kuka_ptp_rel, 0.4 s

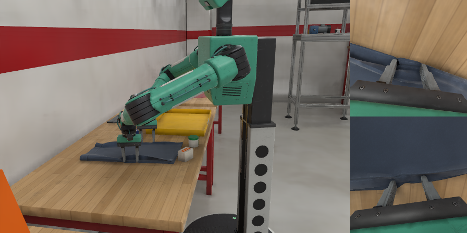R joints 56 54 -93 116 -119 63 -22, 431 -212 15, 1 17 -98, 100 -4 0, 56. L joints 70 20 -103 94 68 -72 -14, 512 30 18, 0 0 -100, 100 -6 0, 52. Torso joints 727. Base. Camera 391 1386 604, -7 -96 -27, -100 8 -2

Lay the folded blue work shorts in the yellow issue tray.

R: PTP_REL {A1 -0.04, A2 -0.14, A3 -0.08, A4 -0.44, A5 0.22, A6 -0.19, A7 -0.78}
R: GRIP(52.6)
L: PTP_REL {A1 -0.12, A2 -0.11, A3 -0.03, A4 -0.27, A5 -0.04, A6 0.10, A7 -0.16}
L: GRIP(48.7)
